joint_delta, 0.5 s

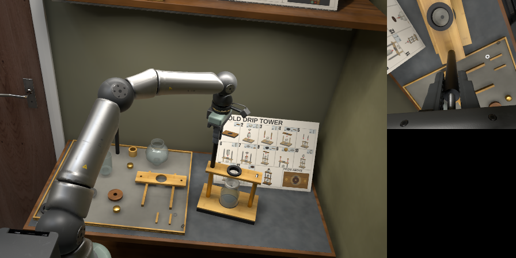R joints 9 53 -61 69 45 81 48, 520 -398 1103, 0 0 -100, -92 39 0, 18. Torso joints 586. Base. Camera -553 -290 1910, 81 -2 -59, 4 -100 8

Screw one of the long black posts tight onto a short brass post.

R485520457505539513717483 B500500500
